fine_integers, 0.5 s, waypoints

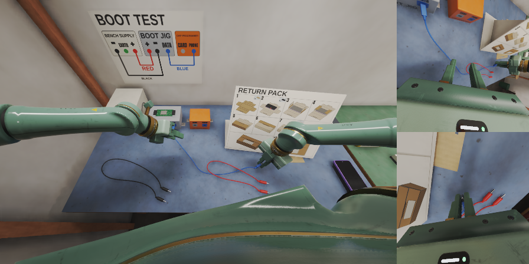R 275 -340 37, -5 16 -99, -97 -25 0, 8. L 423 3 159, 12 -58 -80, -40 -77 50, 32. Base. Head -13 55. Camera 123 -16 601, 56 -13 -82, -22 -97 0
27511,-34048,3742,-23980,18567,2090,796,42311,349,15941,24888,-4738,3253,3198,0,0,0,-2258,9609

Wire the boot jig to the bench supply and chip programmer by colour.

27892,-33608,4098,-23987,18389,2041,5,42306,345,15942,24888,-4738,3253,3199,-4,1,1,-2256,9604
